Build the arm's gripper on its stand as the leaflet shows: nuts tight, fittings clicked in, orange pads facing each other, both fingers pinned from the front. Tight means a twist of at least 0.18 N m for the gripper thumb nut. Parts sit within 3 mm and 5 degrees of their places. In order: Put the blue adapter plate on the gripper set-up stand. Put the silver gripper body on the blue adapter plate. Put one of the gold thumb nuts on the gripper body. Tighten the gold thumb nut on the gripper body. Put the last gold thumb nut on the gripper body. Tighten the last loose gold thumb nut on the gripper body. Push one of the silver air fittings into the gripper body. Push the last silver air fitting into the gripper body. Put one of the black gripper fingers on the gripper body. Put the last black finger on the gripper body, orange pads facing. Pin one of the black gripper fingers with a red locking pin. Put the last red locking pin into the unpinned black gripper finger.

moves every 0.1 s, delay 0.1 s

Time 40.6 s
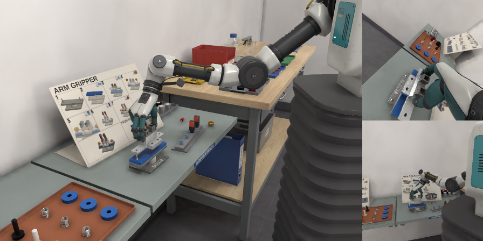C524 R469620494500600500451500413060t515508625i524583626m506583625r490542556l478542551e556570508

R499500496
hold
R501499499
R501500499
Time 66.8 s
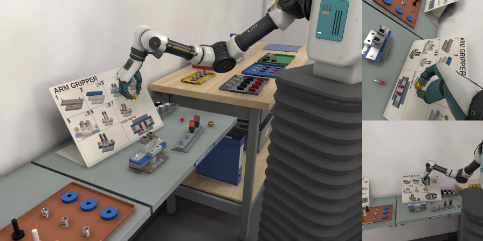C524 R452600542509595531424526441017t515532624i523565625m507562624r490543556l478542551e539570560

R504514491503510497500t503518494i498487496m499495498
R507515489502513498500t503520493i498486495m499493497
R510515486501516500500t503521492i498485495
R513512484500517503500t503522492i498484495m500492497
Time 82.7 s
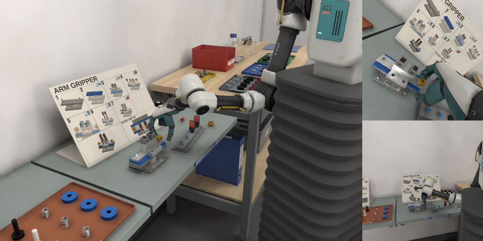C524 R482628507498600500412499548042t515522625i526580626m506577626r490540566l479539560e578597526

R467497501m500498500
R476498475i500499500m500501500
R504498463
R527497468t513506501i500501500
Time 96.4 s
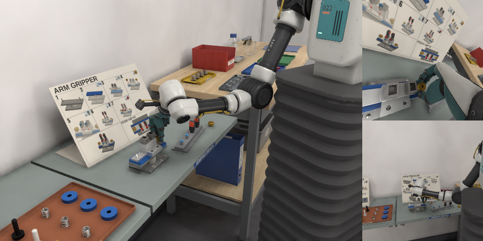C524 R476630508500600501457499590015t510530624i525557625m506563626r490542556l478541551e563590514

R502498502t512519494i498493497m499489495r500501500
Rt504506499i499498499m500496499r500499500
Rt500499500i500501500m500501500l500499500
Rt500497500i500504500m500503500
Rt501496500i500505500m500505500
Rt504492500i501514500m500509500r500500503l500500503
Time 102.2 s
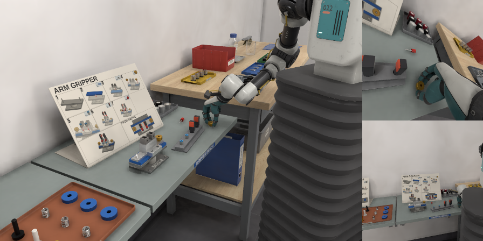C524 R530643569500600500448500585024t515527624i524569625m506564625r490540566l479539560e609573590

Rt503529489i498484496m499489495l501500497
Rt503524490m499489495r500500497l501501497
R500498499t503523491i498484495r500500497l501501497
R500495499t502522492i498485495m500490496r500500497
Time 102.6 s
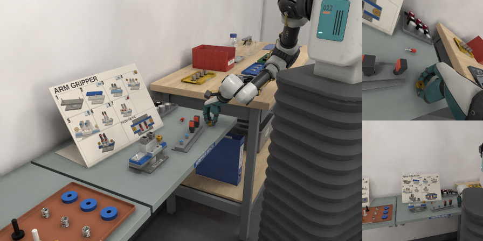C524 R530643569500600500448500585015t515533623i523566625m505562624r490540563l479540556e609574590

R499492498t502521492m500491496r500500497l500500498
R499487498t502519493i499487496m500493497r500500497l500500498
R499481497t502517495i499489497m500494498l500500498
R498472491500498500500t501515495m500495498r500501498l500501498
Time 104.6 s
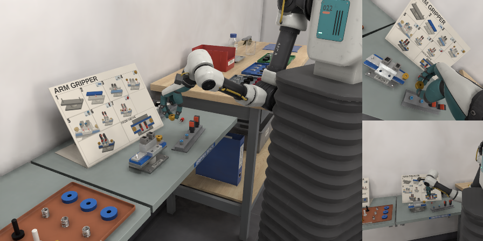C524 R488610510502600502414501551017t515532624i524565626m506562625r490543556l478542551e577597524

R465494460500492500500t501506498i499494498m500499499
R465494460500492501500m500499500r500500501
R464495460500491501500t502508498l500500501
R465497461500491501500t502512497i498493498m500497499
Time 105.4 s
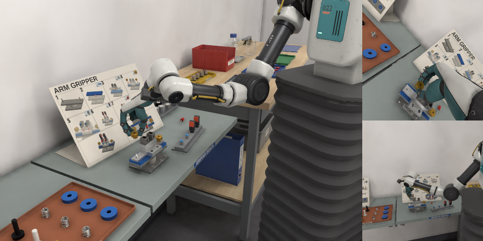C524 R461613479502600503404501527017t515531624i524564625m506562624r490543556l478542551e555583501

R502533501497498501500
R503518502
R503507501t502509497i499492498m500499500
R501500500500500501500t501506498i499494498m500500501
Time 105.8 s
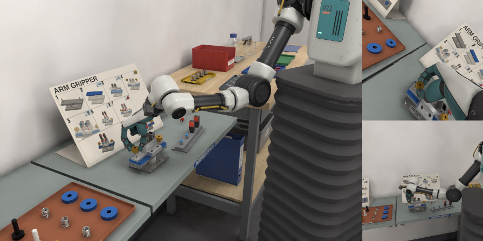C524 R461624478501600500403501524017t515532624i524565626m506562624r490543556l478542551e558585504

Rt501504499i499495499m500501501r500500501l501500501
Rt501504499i499496499m500499500r500499502l501499502
Rm500499499r500499502l501499502
Rt501504499r500499502l501499502
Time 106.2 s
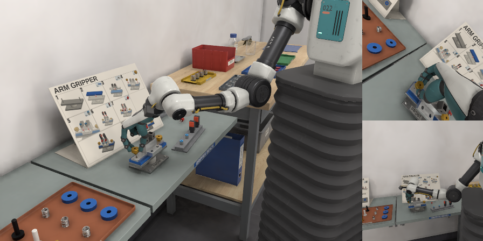C524 R461624478500600500403500524018t515531624i524565626m506563625r490542558l478541552e558585504

R502497500
R503497501t501506499i499495499l500500501
Rt502508498i499494498
Rm500499499r500501499l500501499
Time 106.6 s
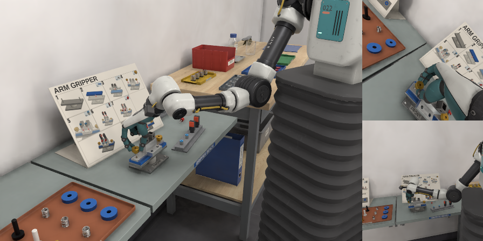C524 R461624479500600500403500524018t515531624i524565626m506562625r490542559l479540554e558586504

Rt501507498r499501498l500501498
Rt501507498
R502498500t501510497i499492498m500497500
R503499501499500502500t502512497r500501499l500500499
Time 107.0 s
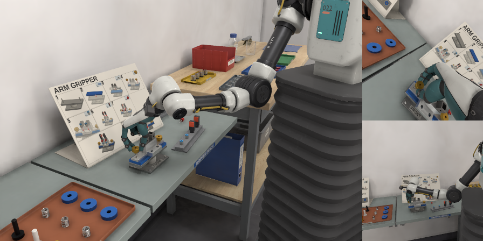C524 R461624479500600500403500524018t515531624i524565625m506562624r490542557l478541552e558586505

R503501501i499491498m500496499
R502503501t502511497i498492498m500497499
R501502500500500501500t501508498i498493498m500498499r500500499
R501502500t501506498i499494498m500501500
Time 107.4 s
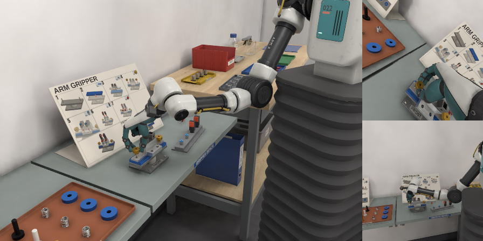C524 R461625479498600499403499524017t516532624i524565626m506562625r490543557l478541551e560587505

R502501500t501505499
R502500500m500499500r500500501l501500501
Rt501508498m500497499
Rt501507498m500498499
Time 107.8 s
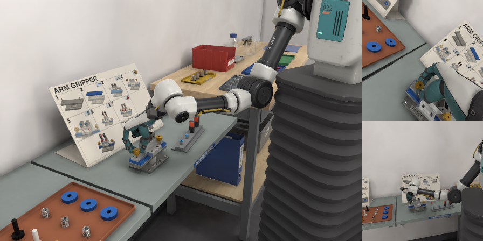C524 R462626479498600499403498524018t515531624i524564625m506562625r490543557l478541552e560587506

Rt501506499i499495499m500500499
R501499500r500499501
R501502500l500499501
R501504500
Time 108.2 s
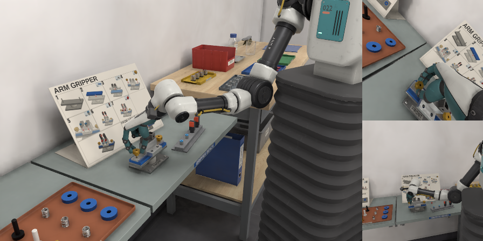C524 R461627479498600499403498524018t515531625i524565626m506563624r490542558l478541552e560587506

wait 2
R501499500t500505499i499496499
Rt500502499i500498499
Rt500499500i500501500m500501500
Rt500498500i500503500m500503500
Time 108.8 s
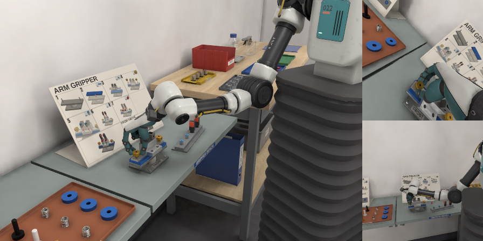C524 R461628479498600499403498524019t516530625i524565625m506562624r490542558l478540553e560587506

Rt500496500i500505500m500505500
Rt500492500i500506500m500506501r500500502l500500502
Rt500494500i500504500m500505501r500499505
hold
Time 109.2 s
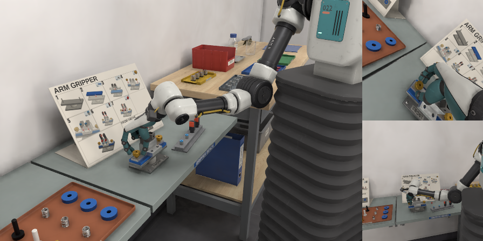C524 R461628479498600499403498524031t516524625i524571626m506568625r490542560l478540554e560587506

Rm500502501r500499504l500500502
Ri500499500m500501500r500499503
Rm500501500r500500502
R501499498504500499500l501500502
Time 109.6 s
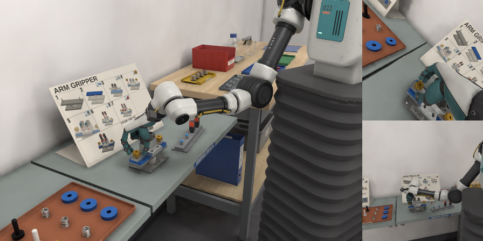C524 R461628479498600499403498524034t515522625i524571626m506571625r490540565l478540556e560587506

R500499497510500497500r500500501
R500499495513500495500
R499499494514500495500l500499501
R491499491510500496500
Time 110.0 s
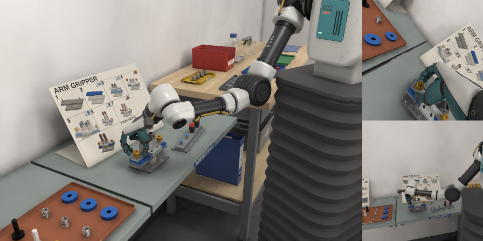C524 R461629478503599513403500524034t516522625i524571626m506571625r490540566l479540558e557584502

R481498488
R496497487501500500500l501500501
R525498488t499502500
R536500503
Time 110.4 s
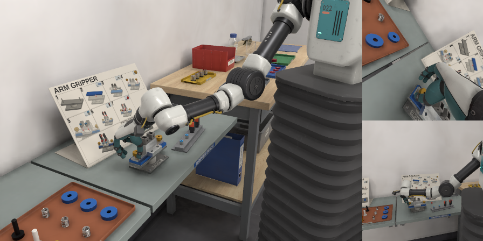C524 R458628474506598520403501524035t516521625i524571626m506571625r490540566l479539559e550576495

R526499525
R500500533
R475502528m499487497
R468499502i497492499m500496499
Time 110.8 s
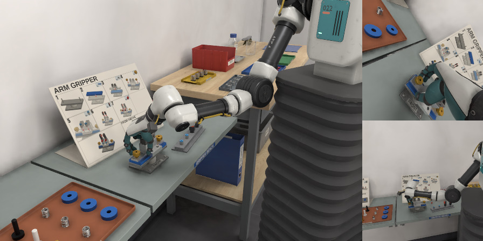C524 R463629482505598520403500524036t515523625i525574626m506572625r490540566l479539559e559584501

R477497475i499498499m500499500
R505497466i499500500m500501501
R530495470t512506500i500501500
R535497495500500501500t512510499
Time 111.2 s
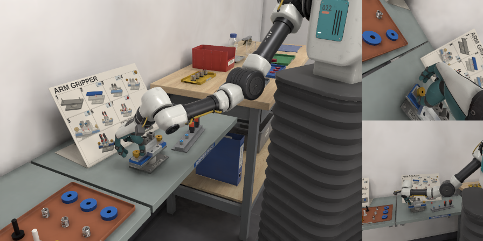C524 R459628475505598520403501524037t511519625i523571625m506571625r490540566l479539559e550577496

R525498525t503502499
R501500535t499500500m499492498
R477502528m498486497
R469500502i498492499m499495498
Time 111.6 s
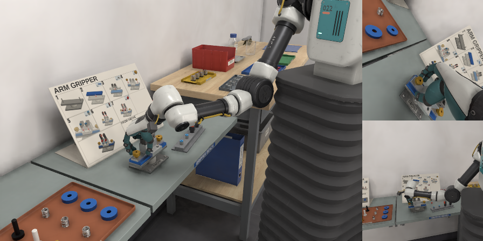C524 R463629481505598520403500523035t516523624i524574626m506572626r490540566l479539559e559584500

R478497474i500498500m500501500
R505498465
R529496470t511506500i500501500
R535498496t510509500
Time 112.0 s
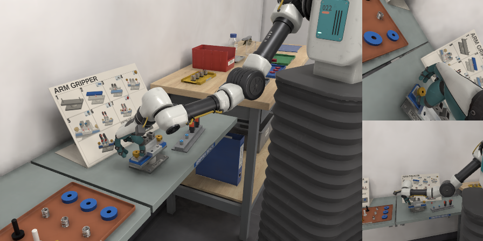C524 R459628474505598520403500523037t512519625i524571625m506571625r490540566l479539559e550576496

R524499526t502502500
R500500536t499500500m499491498
R476501530m498486498
R469499503i498492499
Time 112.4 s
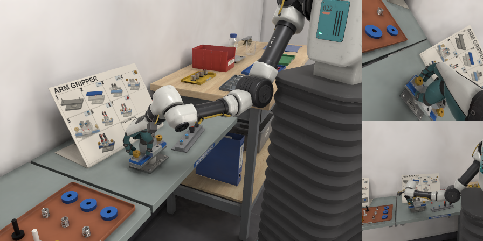C524 R463629482505598520403500523035t516523624i524574625m506572625r490540566l479539559e559584500

R477497475i500498500m500500501
R505498465m500502500
R530496470t511506501
R536497495t512510500
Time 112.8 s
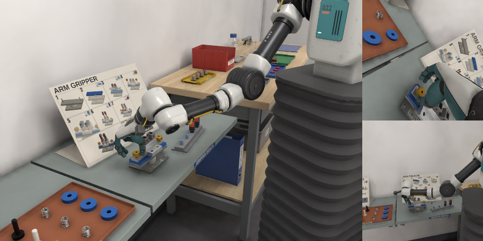C524 R459628475505598520403500523038t511518624i524571625m506571625r490540566l479539559e550577496

R524499525t503503500
R500501535t499500500m499491499
R476502529i498497500m499486498
R469500503i497493499m500495499
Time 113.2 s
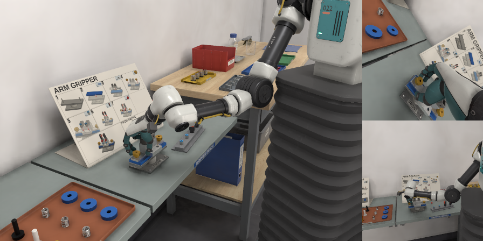C524 R463629482505598520403500523035t516523625i525574626m506572626r490540566l479539559e559584500

R478498474i499499500m501500500
R505498464m500502500
R530496470t512506500
R535497497t511510499
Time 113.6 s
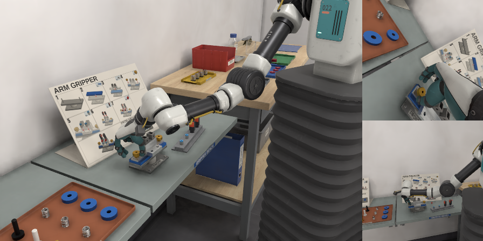C524 R459629474505598520403500523038t511519625i523571625m506571625r490540566l479539559e550576496

R525498526t502502500
R500500536t499500500m499492499
R477501529i499496499m499487497
R469499503i498493499m500496499
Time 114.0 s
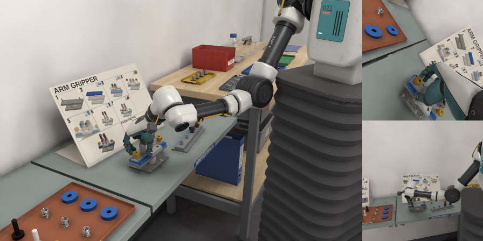C524 R463629482505598520403500523035t516523624i524574626m506572626r490540566l479539559e559584501

R478497474i500498500m501500500
R505498465m500501501
R530496471t511505500i500501500
R535497496t512509500
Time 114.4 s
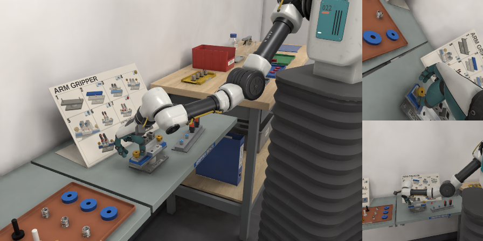C524 R457629477506598520403501523040t507515624i524571625m507571625r490540566l479539559e551577496

R525499525t502502500
R501501535m499492498
R477502529t498499500i498495500m499487497
R469499502i498492499m500496499
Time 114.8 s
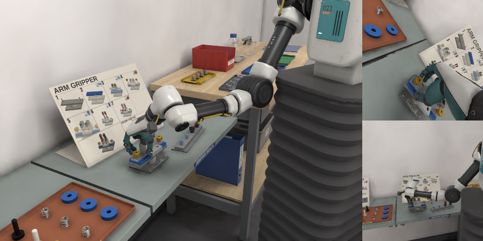C524 R463629482505598520403500523035t516523624i524574626m506572625r490540566l479539559e559584501

R478496474i500498500m500501500
R505497464m500502500
R531496469t511505500
R536497495t512509500
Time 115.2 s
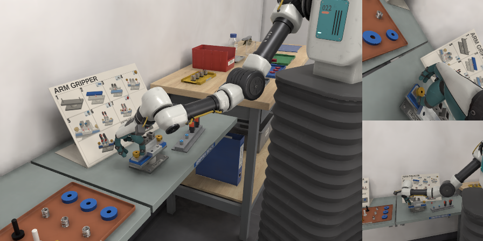C524 R459628475505598520403500523038t511518624i524571625m506571625r490540566l479539559e550577496

R525499525t502503500
R500501535t499500500m499491499
R477502529m498486498
R470500504i497493499
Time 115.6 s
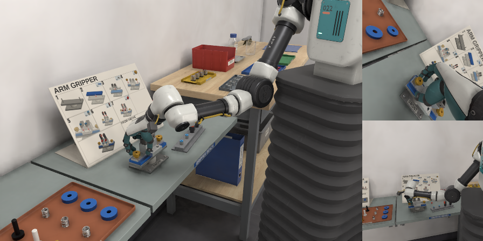C524 R463628481505598520403500523036t516523624i525574626m506572625r490540566l479539559e559584500

R478497475i500499499m500499500
R506498465m500502501
R531496471t510506500i500501500
R536498497t509509500m500501500
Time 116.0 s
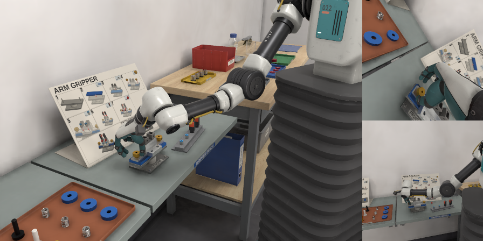C524 R457628476505598520403501523040t509515624i524571625m506570625r490540566l479539559e551577496

R524499526t502502500
R500501536t499500501m499491498
R477502529t498499500i499496500m499485497
R470499502i498492499m500495499
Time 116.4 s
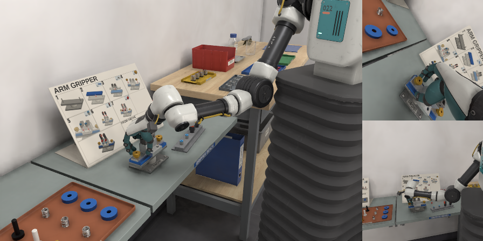C524 R464628480504598520403499523038t516523624i525577626m506574626r490540566l479539559e559584501

R479497473i500498500m501500500
R505498464m500502500
R530497470t511505500
R535498497t510508500
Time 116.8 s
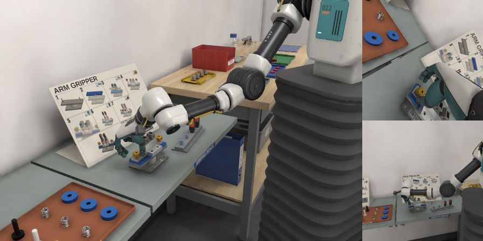C524 R459628474505598520403500523037t512519624i524571625m506571625r490540566l479539559e551577496

R525498526t502502500
R501500536m499491499
R477502530m498485498
R478500509t499500500i497492499m500494499
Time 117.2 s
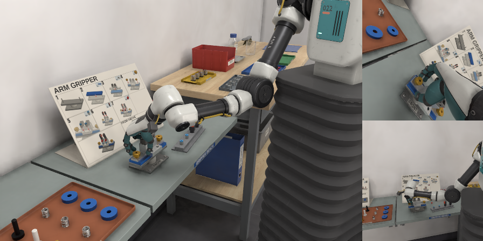C524 R463628481505598520403500523036t516523624i525574626m506572625r490540566l479539559e559584500

R498497485i499498500m500499500
R511498479m500502500
Ri500501500
hold
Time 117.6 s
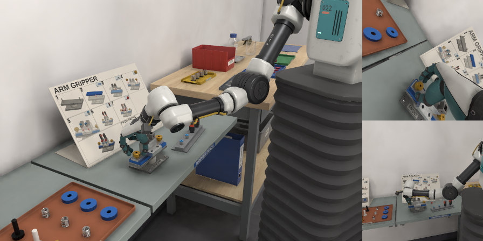C524 R461628478505598520403500524033t515523624i523570626m506570625r490540566l479539559e555581498

hold
hold
hold
R488499493
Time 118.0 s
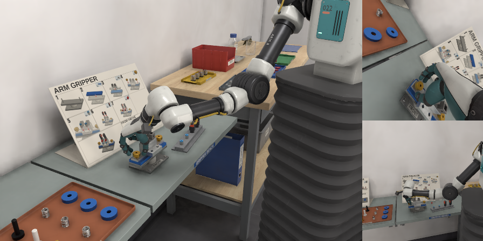C524 R461628478505598520403500524034t515523624i523571625m506571625r490540566l479539559e555581498

R480500487
R501499485
R529499490t500503500
R535499510
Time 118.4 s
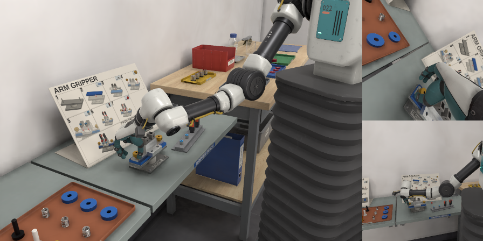C524 R459629473505598520403500524035t515522624i523571625m506571625r490540566l479539559e551576495

R519498530
R492500533501501499500m499491498
R470500521i498492499m499492498
R468497492m500498500
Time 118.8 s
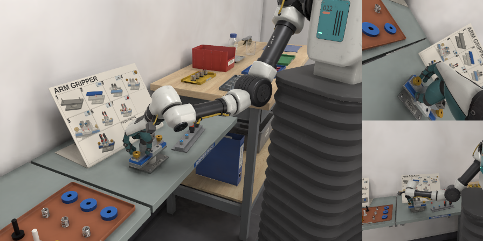C524 R461629483505598520403500524035t515522624i524573626m506571625r490540566l479539559e558584501

R484498470i500499500m500500501
R513497465m500501501
R534496475t514508500m500501500
R534498504t512509500
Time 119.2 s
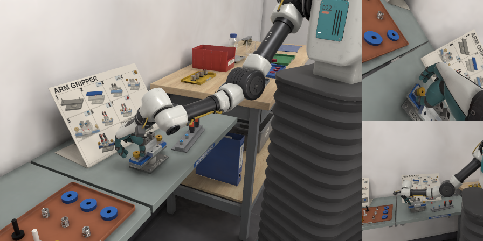C524 R459629474505598520403500524037t511519625i524571625m506571626r490540566l479539559e550576496

R518499529t502502500
R492501534m499491498
R472501523t498499500m499491498
R469498494m500498500
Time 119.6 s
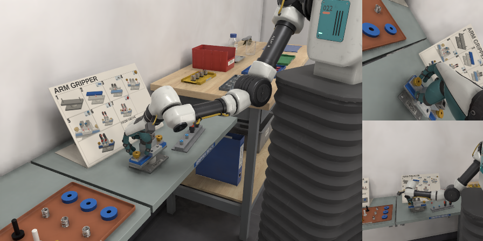C524 R461629483505598520403500524034t516523624i524572626m506572625r490540566l479539559e557584501

R485498470
R514497465m500501500
R535495473t514506501m500501500
R533497502t513509500
